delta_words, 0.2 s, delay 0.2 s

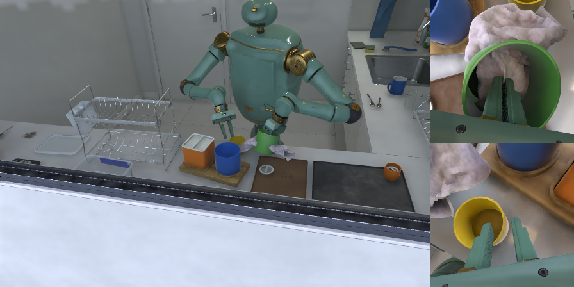R 2 901 1347, 21 82 -54, -93 0 -36, 26. L 174 857 1222, -37 93 6, 66 22 72, 3. Base. Camera 994, -4 57 82, 100 7 0

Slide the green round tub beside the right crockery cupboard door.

R right 13 up 22 near 6 tipnear 3 ccw 1 tipleft 2 close 6 L right 0 tipaway 0 close 3 B500500500
